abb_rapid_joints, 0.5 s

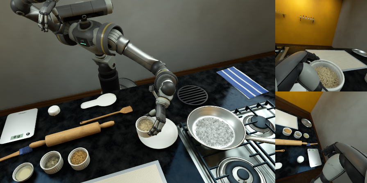R joints 149 9 -66 95 -82 114 -91, 426 72 460, 0 0 -100, 100 0 0, 81, tips 13 -10 103, 18 89 104, 3 89 105, -11 90 102, -24 88 86. L joints 0 60 46 85 86 -51 30, 543 632 127, 62 -49 -61, -67 -73 -9, 81, tips 13 13 102, 17 -83 104, 3 -81 106, -10 -77 102, -23 -73 92. Torso joints 206. Camera 1026 904 809, -64 -41 -65, -49 87 -6
T_ROB_R: MoveAbsJ [149.3,8.8,-65.9,94.7,-82.3,114.2,-91.4], vmax, fine, tool0;
T_ROB_R: g_MoveTo 80.6;
T_ROB_R: Set_thumb [12.5,-10.3,103.3];
T_ROB_R: Set_index [17.8,89.0,104.3];
T_ROB_R: Set_middle [3.3,89.5,105.3];
T_ROB_R: Set_ring [-10.6,89.9,102.2];
T_ROB_R: Set_little [-23.7,87.8,85.8];
T_ROB_L: MoveAbsJ [-0.4,59.9,45.5,84.6,86.1,-50.8,30.4], vmax, fine, tool0;
T_ROB_L: g_MoveTo 80.6;
T_ROB_L: Set_thumb [13.0,12.6,101.9];
T_ROB_L: Set_index [17.0,-83.0,104.3];
T_ROB_L: Set_middle [3.0,-80.9,105.8];
T_ROB_L: Set_ring [-10.5,-77.4,102.4];
T_ROB_L: Set_little [-22.7,-72.8,91.9];
Set_torso [205.6];

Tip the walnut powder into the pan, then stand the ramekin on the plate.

T_ROB_R: MoveAbsJ [149.3,8.8,-65.9,94.8,-82.4,114.2,-91.3], vmax, fine, tool0;
T_ROB_L: MoveAbsJ [-6.6,57.6,62.8,80.1,81.1,-56.9,29.8], vmax, fine, tool0;
T_ROB_L: g_MoveTo 66.8;
T_ROB_L: Set_thumb [10.1,-9.1,104.9];
T_ROB_L: Set_index [17.9,-59.0,105.4];
T_ROB_L: Set_middle [3.7,-56.9,103.1];
T_ROB_L: Set_ring [-9.8,-74.5,102.8];
T_ROB_L: Set_little [-22.6,-73.1,91.9];
